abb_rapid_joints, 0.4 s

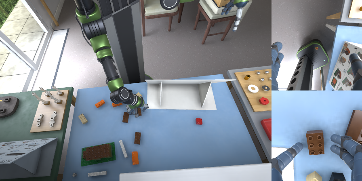R joints 17 -16 76 47 -59 78, 314 -220 25, 0 0 -100, -50 -87 0, 54, tips 0 -36 145, 12 35 147, -12 35 147. L joints 54 -7 120 42 -107 106, 328 441 322, 0 0 -100, 82 -58 0, 126, tips 0 75 145, 12 -74 147, -12 -74 147. Torso joints 823. Base. Camera 634 -374 863, -46 24 -86, 60 79 -10
T_ROB_R: MoveAbsJ [16.9,-16.2,75.6,46.9,-59.0,77.8], vmax, fine, tool0;
T_ROB_R: g_MoveTo 54.0;
T_ROB_R: Set_thumb [0.0,-36.1,145.3];
T_ROB_R: Set_index [11.5,35.4,146.9];
T_ROB_R: Set_middle [-11.5,34.6,146.7];
T_ROB_L: MoveAbsJ [54.1,-7.0,119.6,42.2,-106.7,105.5], vmax, fine, tool0;
T_ROB_L: g_MoveTo 126.1;
T_ROB_L: Set_thumb [0.0,75.2,145.4];
T_ROB_L: Set_index [11.5,-74.1,146.5];
T_ROB_L: Set_middle [-11.5,-74.1,146.5];
Set_torso [823.4];
Set_base [0.0,0.0,0.0];

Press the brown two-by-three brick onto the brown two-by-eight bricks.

T_ROB_R: MoveAbsJ [17.0,-16.3,75.6,46.9,-59.1,77.6], vmax, fine, tool0;
T_ROB_R: g_MoveTo 44.8;
T_ROB_R: Set_thumb [0.0,-31.1,145.3];
T_ROB_R: Set_index [11.5,30.4,146.9];
T_ROB_R: Set_middle [-11.5,29.6,146.7];
